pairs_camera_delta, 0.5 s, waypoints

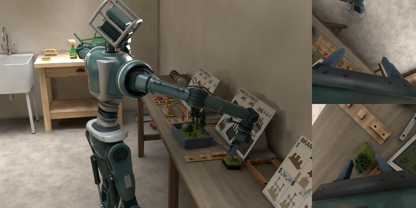R 384 232 1707, -28 85 44, 40 -31 86, 65. L -194 -197 2231, 0 94 34, -75 -22 62, 110. Base. Camera 877, 0 -94 -34

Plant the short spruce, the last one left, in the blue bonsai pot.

R: position x=+0 y=+4 z=+2 rotation rx=+0.0 ry=+0.1 rz=-0.2 grip=-40 | L: position x=+0 y=+0 z=+0 | base forward=+0 left=+0 turn_left=+0.0
